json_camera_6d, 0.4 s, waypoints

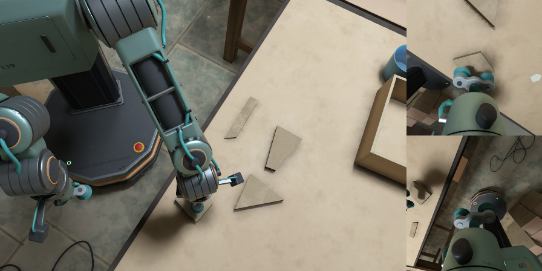R -271 123 700, -1 35 94, -97 22 -10, 40. L -14 152 837, -1 35 94, -6 94 -35, 40. Camera 1683, 1 -35 -94
{"right": {"position": [-0.271, 0.123, 0.700], "rotation": [0.237, 0.911, -0.337, -0.971, 0.217, -0.097], "gripper": 0.040}, "left": {"position": [-0.014, 0.152, 0.837], "rotation": [0.998, 0.059, -0.010, -0.059, 0.937, -0.346], "gripper": 0.040}}

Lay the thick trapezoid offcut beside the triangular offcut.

{"right": {"position": [-0.271, 0.123, 0.700], "rotation": [0.237, 0.911, -0.337, -0.971, 0.217, -0.096], "gripper": 0.040}, "left": {"position": [-0.018, 0.167, 0.873], "rotation": [0.998, 0.061, -0.011, -0.061, 0.935, -0.348], "gripper": 0.040}}
